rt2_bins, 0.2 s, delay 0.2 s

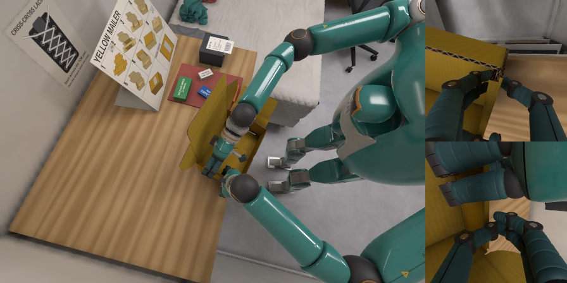R 606 179 83, 39 60 -69, 22 67 71, 0, tips 0 8 139, 12 4 145, -12 3 145. L 542 195 30, 11 -22 -97, 28 94 -18, 9, tips 0 13 143, 12 -11 144, -12 -16 146. Base. Camera 615 307 741, -3 -35 -94, -100 -5 5

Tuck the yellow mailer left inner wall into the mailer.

0 128 128 128 128 128 128 254 128 121 132 128 134 131 128 133 132 128 128 128 128 128 128 232 128 128 128 128 127 128 128 128 128 128 128 128
